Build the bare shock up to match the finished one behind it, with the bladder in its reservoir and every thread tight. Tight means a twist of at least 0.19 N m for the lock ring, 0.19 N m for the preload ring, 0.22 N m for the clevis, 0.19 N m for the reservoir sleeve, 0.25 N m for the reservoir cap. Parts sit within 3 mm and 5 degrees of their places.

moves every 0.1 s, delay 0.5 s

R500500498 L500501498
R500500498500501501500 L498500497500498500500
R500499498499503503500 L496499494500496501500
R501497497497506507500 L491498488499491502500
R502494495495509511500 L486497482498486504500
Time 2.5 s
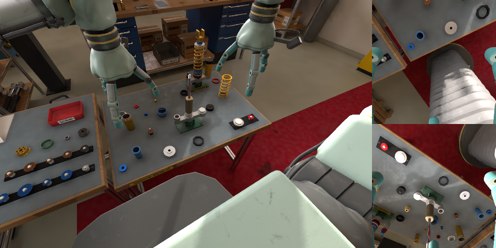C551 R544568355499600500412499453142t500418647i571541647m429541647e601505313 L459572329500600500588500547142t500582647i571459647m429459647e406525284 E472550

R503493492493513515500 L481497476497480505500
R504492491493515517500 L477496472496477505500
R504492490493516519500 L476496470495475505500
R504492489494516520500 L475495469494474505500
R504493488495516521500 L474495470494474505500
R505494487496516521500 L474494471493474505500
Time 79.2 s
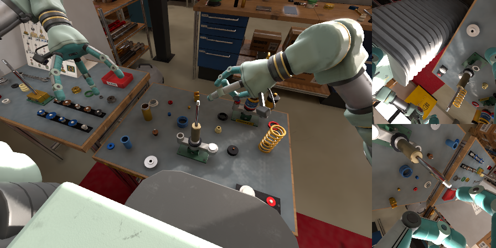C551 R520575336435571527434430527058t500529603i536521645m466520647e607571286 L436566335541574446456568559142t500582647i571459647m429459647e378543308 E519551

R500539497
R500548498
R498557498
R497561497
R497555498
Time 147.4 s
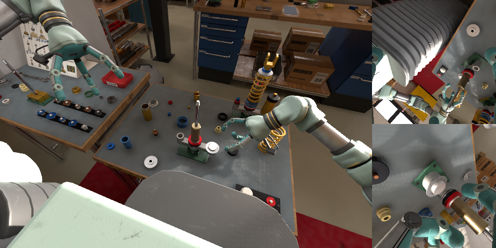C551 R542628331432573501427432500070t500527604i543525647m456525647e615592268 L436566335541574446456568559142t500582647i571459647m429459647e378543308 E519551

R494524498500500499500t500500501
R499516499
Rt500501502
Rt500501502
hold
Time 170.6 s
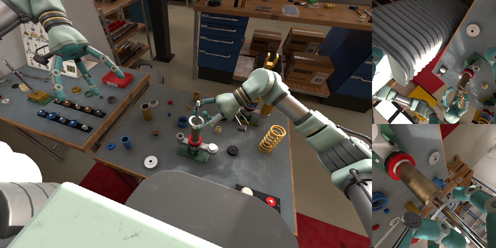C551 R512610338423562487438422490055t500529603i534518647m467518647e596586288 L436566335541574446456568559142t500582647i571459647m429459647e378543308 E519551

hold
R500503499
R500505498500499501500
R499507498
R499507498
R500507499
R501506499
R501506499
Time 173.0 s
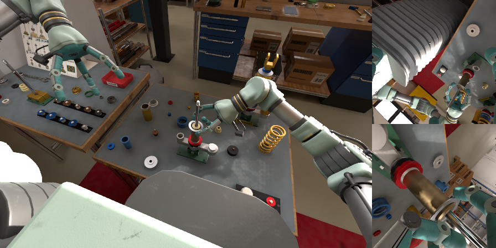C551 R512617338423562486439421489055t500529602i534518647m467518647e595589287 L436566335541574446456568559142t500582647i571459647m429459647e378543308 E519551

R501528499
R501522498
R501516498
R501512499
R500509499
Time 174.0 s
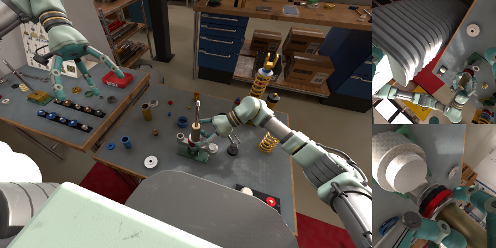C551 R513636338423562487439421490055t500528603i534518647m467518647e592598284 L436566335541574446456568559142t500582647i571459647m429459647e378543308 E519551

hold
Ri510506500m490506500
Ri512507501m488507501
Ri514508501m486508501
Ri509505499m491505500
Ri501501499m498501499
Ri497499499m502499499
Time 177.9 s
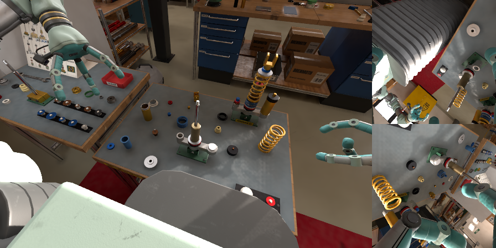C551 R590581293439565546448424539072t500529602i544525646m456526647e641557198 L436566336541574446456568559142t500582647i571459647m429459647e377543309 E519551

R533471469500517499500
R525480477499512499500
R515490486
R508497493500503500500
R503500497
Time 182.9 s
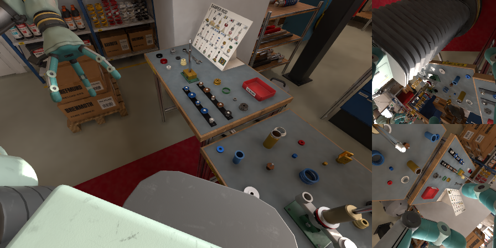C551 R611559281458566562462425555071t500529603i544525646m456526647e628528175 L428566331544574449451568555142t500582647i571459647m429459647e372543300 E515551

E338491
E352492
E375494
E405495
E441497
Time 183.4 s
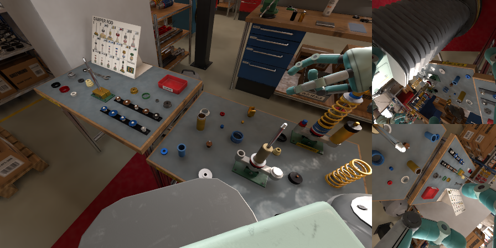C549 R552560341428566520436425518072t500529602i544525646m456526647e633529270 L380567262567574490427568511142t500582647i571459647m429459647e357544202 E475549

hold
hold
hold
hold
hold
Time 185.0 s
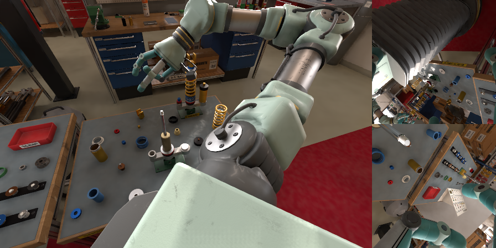C547 R466568354430566472438425475072t500529602i544525646m456526647e573534351 L386568182559574533436568464142t500582647i571459647m429459647e404545121 E437547

R451556513501505500500
R450557512501505500500e451561514
R450558512500506500500
R450558512500506500500
R449557511501507500500
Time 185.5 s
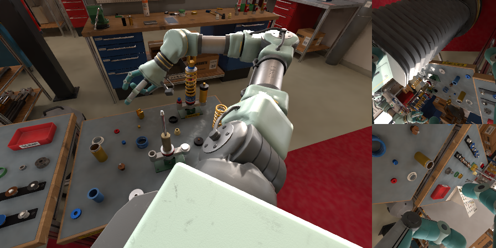C547 R449588363430566475437425478072t500529602i544525646m456526647e557552363 L386568182559574533436568464142t500582647i571459647m429459647e404545120 E437547

R449557509501507500500
R448557507501507500500
R449556506501507500500
R450555504501507500500
R453554503501507500500
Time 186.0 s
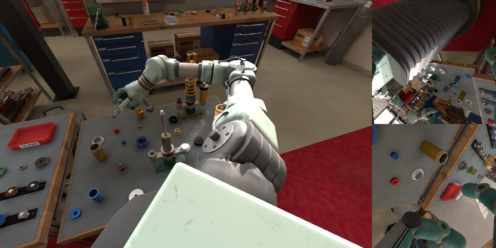C547 R429610368428566480436425483071t500529603i544525646m456526647e539574367 L386568182559574533436568464142t500582647i571459647m429459647e405545120 E437547

R463546501500506500500
R474537501500505500500
R486523501
hold
hold
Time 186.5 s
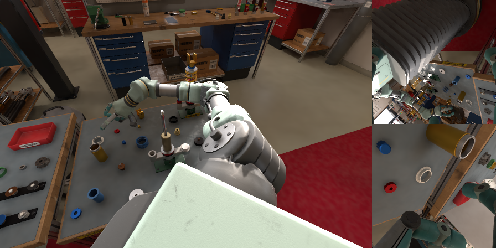C547 R409632371427567486434425488071t500529603i544525646m456526647e519590363 L386568182559574533436568464142t500582647i571459647m429459647e405545120 E437547

hold
hold
R496505499
R491511498
R481522496
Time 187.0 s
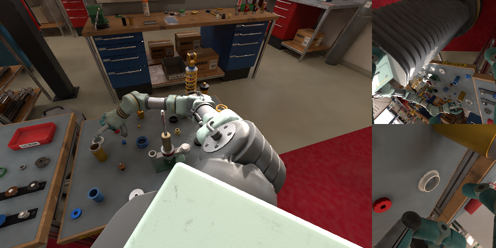C547 R400643372426567490434426492072t500529602i544525646m456526647e512596360 L386568181559574533436568464142t500582647i571459647m429459647e405545120 E437547

R474531495
R475536495501500501500
R481535496
R490529498
R497522499
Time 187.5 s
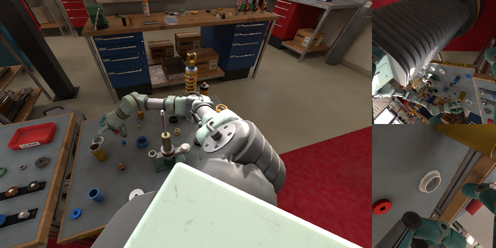C547 R399644372426567490434426492071t500529603i544525646m456526647e511597360 L386568181559574533436568464142t500582647i571459647m429459647e405545120 E437547

R501514499
hold
hold
hold
hold
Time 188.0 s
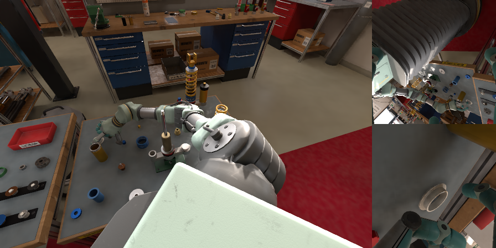C547 R391657370426566490434425491071t500528603i544525646m456526647e500604353 L386568181559574533436568464142t500582647i571459647m429459647e405545120 E437547

hold
Ri492495500m509495500
Ri490494501m511494501
Ri490494501m510494501
Ri490494500m510494500
Ri491495499m509495499
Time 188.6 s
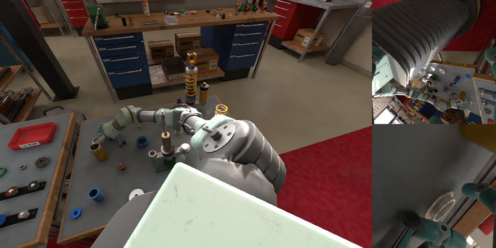C547 R391660370426566491434425491071t500529603i544525646m456526647e500605353 L386568181559574533436568464142t500582647i571459647m429459647e405545120 E437547

hold
Ri496498500
Ri495497500m504498500
Ri493497500m507497500
Ri491496499m509496499
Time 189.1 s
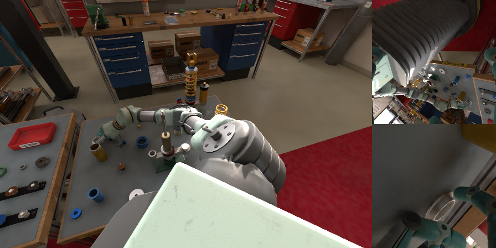C547 R391660370426566491434425491052t500529602i531518647m469518647e500605353 L386568181559574533436568464142t500582647i571459647m429459647e405545120 E437547

Ri490496498m510496498
Ri489496496m511496496
Ri490498496m511497496
hold
R501500500
R501494500500499500500
R503485500500497500500
R509470499500492500500
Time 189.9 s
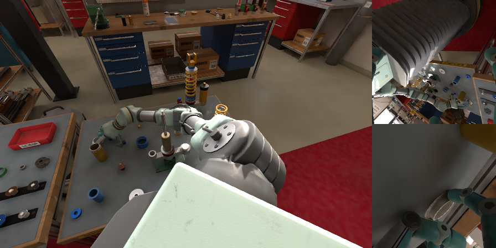C547 R391660370426566491434425491045t500529602i527515648m473515648e500605353 L386568182559574533436568464142t500582647i571459647m429459647e405545120 E437547

R516456498500486500500
R525446496500480501500
R533442494499476501500
R538439492499474501500
R542438491499473501500
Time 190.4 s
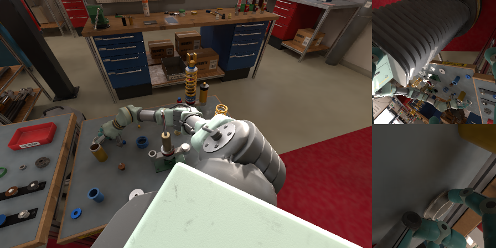C547 R391658370426566490434425490044t500529602i528514647m473514647e501603354 L386568181559574533436568464142t500582647i571459647m429459647e405545120 E437547

R545438490499473501500
R547441488499472501500
R548443489498472501500
R549444490498472501500
R549444489498472501500
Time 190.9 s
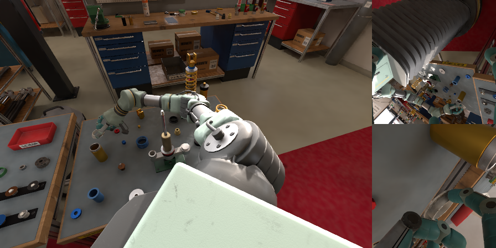C547 R402637368431566471440425473044t500529603i528514647m473513647e510591362 L386568181559574533436568464142t500582647i571459647m429459647e405545120 E437547

R549445488499472501500
R550446486499472501500
R552447486499473500500
R554449486498473500500
R555451486498473500500
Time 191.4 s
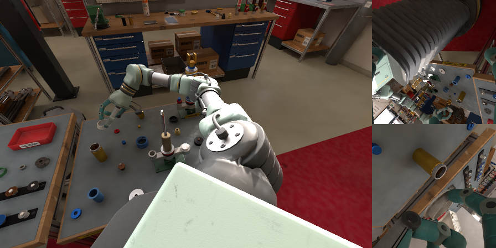C547 R419615363445565447454424455044t500529603i528514647m473513647e518578368 L386568181559574533436568464142t500582647i571459647m429459647e405545120 E437547

R556457487498472500500
R555461486498472500500
R557465484499472500500
R559467481499473500500
R561472480499473500500
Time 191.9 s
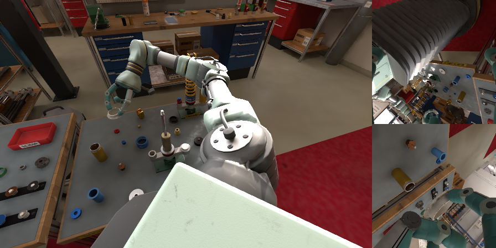C547 R439594358466564431473423442044t500529602i528514647m473513647e523566370 L386568181559574533436568464142t500582647i571459647m429459647e405545120 E437547

R559479481499475500500
R551491484498478499500
R540502486499482499500
R526512490499486499500
R514519493499490500500
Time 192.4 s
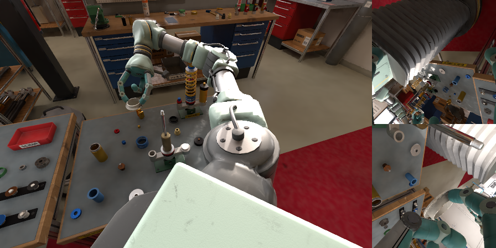C547 R459580353490563423493422438044t500529603i528514647m473513647e528559370 L386568181559574533436568464142t500582647i571459647m429459647e405545120 E437547

R507524496
R503529497500496500500
R502538497
R502548498
R501559498500500500500
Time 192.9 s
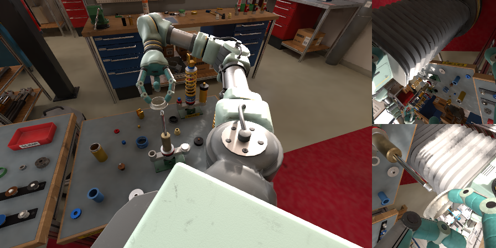C547 R479577347513562423511421439044t500528603i528514647m473513647e536555369 L386567182559574533436568464142t500582647i571459647m429459647e404545120 E437547

R501564498
R500558498
R501546498
R501529499
hold
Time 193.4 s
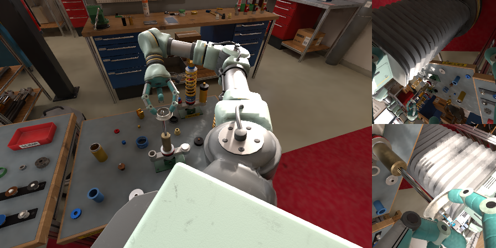C547 R480590346517561423514421440044t500529602i527514647m473513647e537559369 L386568182559574533436568464142t500582647i571459647m429459647e405545120 E437547

hold
hold
hold
hold
hold
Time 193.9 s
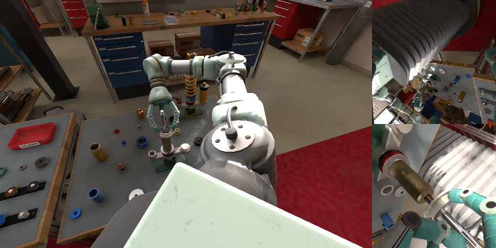C547 R480609345517561423513421440044t500529602i527514647m473513647e537564369 L386568182559574533436568464142t500582647i571459647m429459647e405545120 E437547

hold
R500501498
hold
hold
hold
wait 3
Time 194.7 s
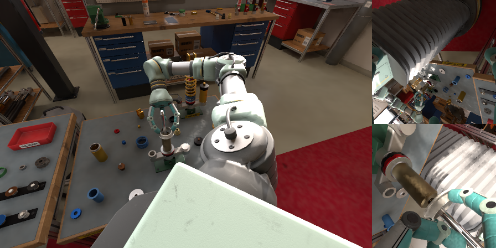C547 R480609345517561423513421440044t500529602i527514647m473513647e537564369 L386568182559574533436568464142t500582647i571459647m429459647e405545120 E437547

R501502501
R500503502501500500500
R500505503
R499506502
R500507501
R500507500
R500507499
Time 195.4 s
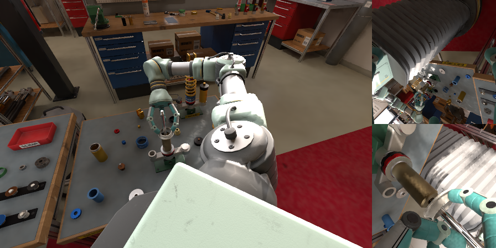C547 R480610345517562423513421440044t500529602i527514647m473513647e536564369 L386568182559574533436568464142t500582647i571459647m429459647e405545120 E437547

R500506499
R500507499
R501506500
R501505500
hold
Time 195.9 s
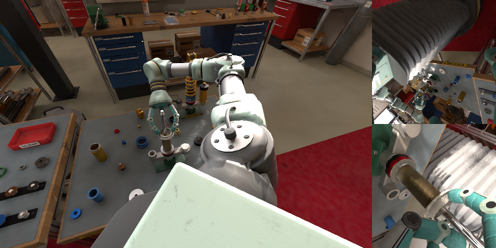C547 R479612346517562423513422439044t500529603i527514647m473513647e536565369 L386568182559574533436568464142t500582647i571459647m429459647e405545120 E437547

R501502499
hold
hold
hold
R501507499500500501500
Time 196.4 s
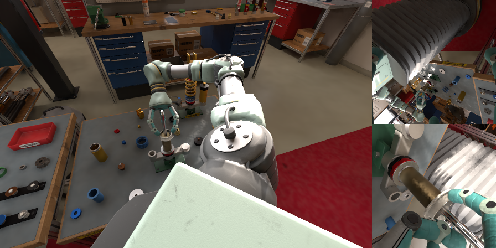C547 R479614346517562423513422439044t500528603i527514647m473513647e535566369 L386568182559574533436568464142t500582647i571459647m429459647e405545120 E437547

R501514499500500503500
R502525499
R502533499500500503500
R502538499
R502539499
R501536500
R499530499
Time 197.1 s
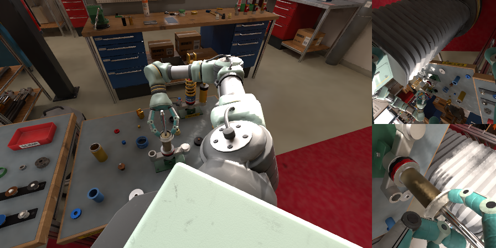C547 R479616346516562423514422439044t500528603i527514647m473513647e536567369 L386568182559574533436568464142t500582647i571459647m429459647e405545120 E437547

R500523499
R500516499
R501510499
hold
hold
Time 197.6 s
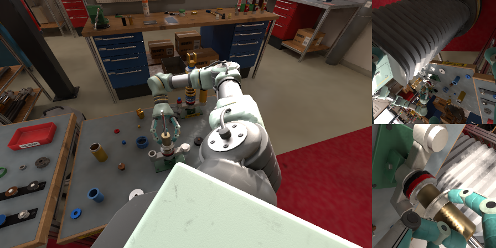C547 R479629346515562423516422440044t500529602i527514647m473513647e534572368 L386568182559574533436568464142t500582647i571459647m429459647e405545120 E437547

hold
R501501500
hold
Ri510505500m491505500
Ri511507501m489506501
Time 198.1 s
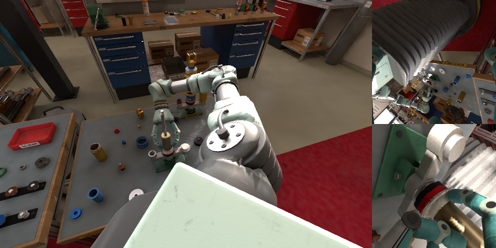C547 R479635346515562423516422440044t500529602i527514647m473513647e532574368 L386568182559574533436568464142t500582647i571459647m429459647e405545120 E437547

Ri513507502m488507502
Ri512507500m489507500
Ri508506499m491507499
Ri504503499m495505499
hold
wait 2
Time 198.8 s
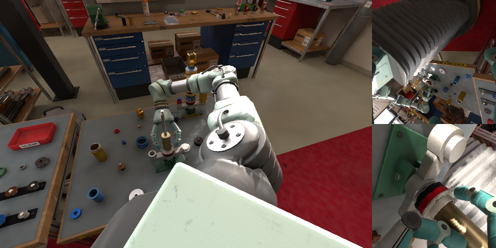C547 R479635346515562423516422440061t500529602i539521648m462520648e532574368 L386568182559574533436568464142t500582647i571459647m429459647e405545120 E437547

hold
R499499505
R498498513
R494495525
R491493536500501500500
R488491541500505500500
R488492541501510500500
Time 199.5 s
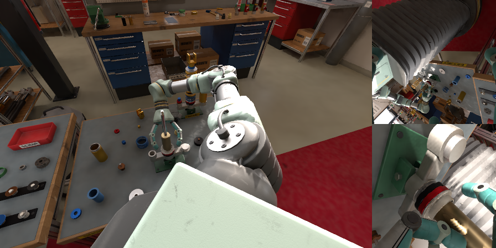C547 R479635346515562423516422440071t500529602i544525647m456525647e532573368 L386568182559574533436568464142t500582647i571459647m429459647e405545120 E437547

R487494536501516500500
R486497530502521499500
R483499524501523499500
R480502521501525499500
R477505519501525499500
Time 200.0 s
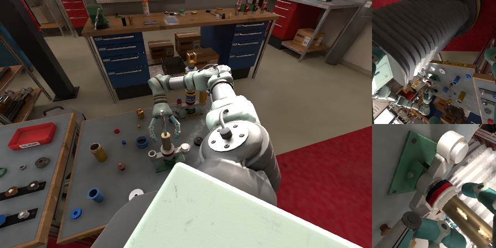C547 R477633355514562423515422439071t500528603i544525647m456525647e527573369 L386568182559574533436568464142t500582647i571459647m429459647e405545120 E437547

R475508518501525499500
R473512516501525499500
R472515515501525499500
R474519514501525499500
R476522512501523499500
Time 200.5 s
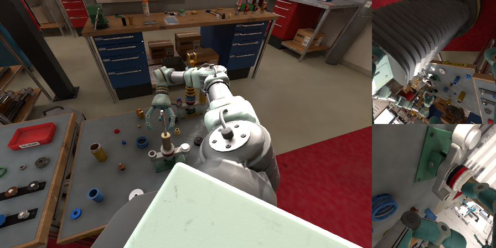C547 R470631368495563423499423437071t500529603i544525647m456525647e524574369 L386567181559574533436568464142t500582647i571459647m429459647e405545120 E437547

R483522509501519499500
R489519506501514499500
R495512503
hold
hold
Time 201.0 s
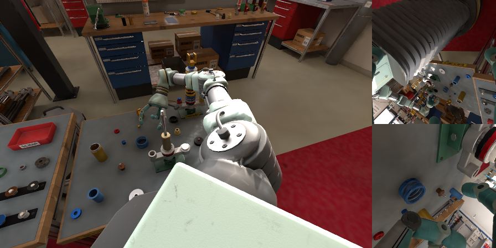C547 R459635374471564429476423440071t500529602i544525647m456525647e523578368 L386568181559574533436568464142t500582647i571459647m429459647e405545120 E437547

hold
R501501499
hold
R500502499
R498505495
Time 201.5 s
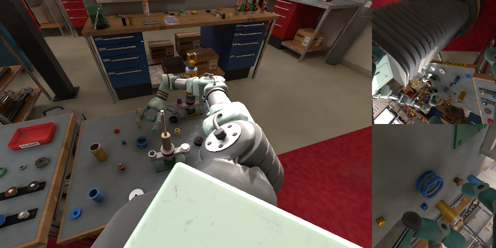C547 R454642377460565436465424445071t500529603i544525647m456525647e524582366 L386567181559574533436568464142t500582647i571459647m429459647e405545120 E437547

R495511491
R489520482
R485528476
R485534477
R490535483
R495530492501501501500
R498523497
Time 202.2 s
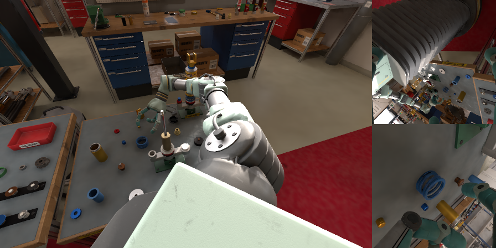C547 R453643376460565436465424445071t500529602i544525647m456525647e524583366 L386568181559574533436568464142t500582647i571459647m429459647e405545120 E437547

hold
R500507500500500500500
R501503500
hold
hold
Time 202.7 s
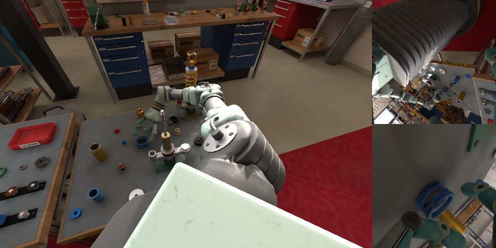C547 R448655369459565436465424445071t500528603i544525647m456525647e520590364 L386568182559574533436568464142t500582647i571459647m429459647e405545120 E437547

hold
Ri492496500m508495500
Ri488494500m511494500
hold
hold
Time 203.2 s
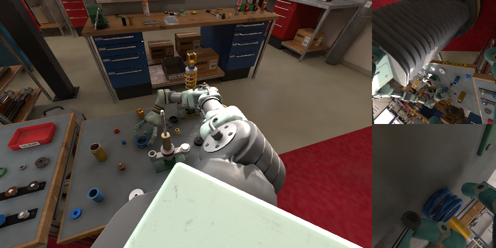C547 R448658370459565436465424445071t500529603i544525647m456525647e519591363 L386568181559574533436568464142t500582647i571459647m429459647e405545120 E437547

Rm506497499
Ri495497499m509495498
Ri493496498m511494497
Ri491496497m512494497
Ri489497497m513495497
Ri487498497m514497497
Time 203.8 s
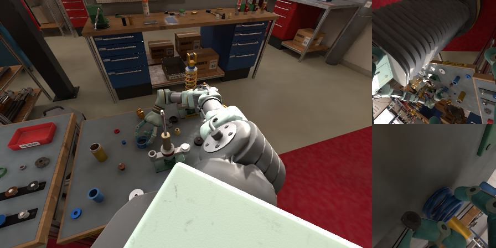C547 R448658370459565436465424445058t500529602i535520647m464520647e519591363 L386568181559574533436568464142t500582647i571459647m429459647e405545120 E437547

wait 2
R501495499
R500486499500499500500
R500470499500496500500
R499455498500492501500
R499441496500488501500
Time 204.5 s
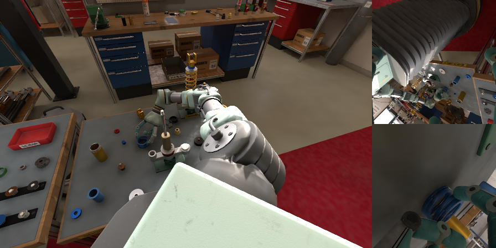C547 R448658370459565436465424445055t500529602i535518646m467518646e519591363 L386568182559574533436568464142t500582647i571459647m429459647e405545120 E437547

R500434494500486500500
R500430493499484500500
R500430492499484500500
R500431489499484500500
R502431486499484500500
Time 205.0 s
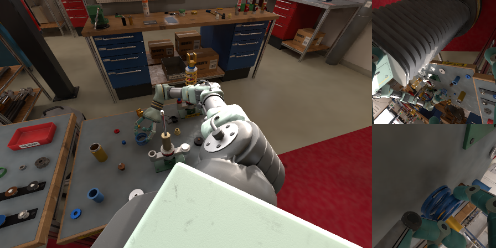C547 R448646369463565434469424443054t500529602i535518646m467517646e521585365 L386567181559574533436568464142t500582647i571459647m429459647e405545120 E437547

R504430481499484500500
R507430477499484500500
R511430475499484500500
R515431474499484500500
R520434474499484500500
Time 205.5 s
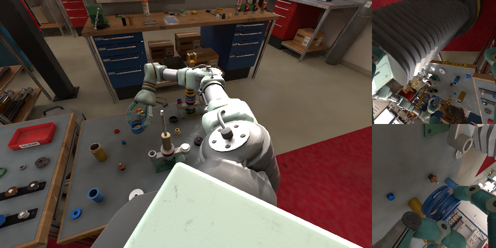C547 R448622366476565428480424438054t500528603i535518646m467516646e520575368 L386568181559574533436568464142t500582647i571459647m429459647e405545120 E437547

R526437475499484500500
R536444475499484500500
R544451476499484500500
R551463479499485500500
R553476483499486500500
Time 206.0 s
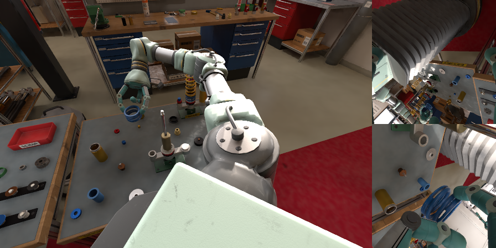C547 R452593357493565424495424436054t500529603i535518646m467516646e520561370 L386568181559574533436568464142t500582647i571459647m429459647e405545120 E437547

R547490488499489500500
R538501492499491500500
R527511495500493500500
R518518497500495500500
R510524497
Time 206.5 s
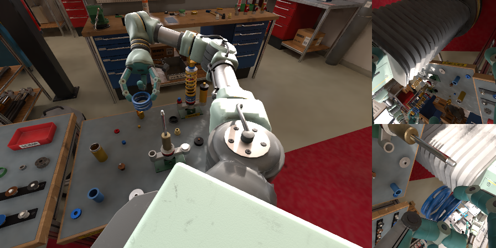C547 R468574348509564424508424436054t500529602i535518646m467516646e528553371 L386568181559574533436568464142t500582647i571459647m429459647e405545120 E437547

R504529498
R501539499
R500548501
R500557501
R501560501500500500500
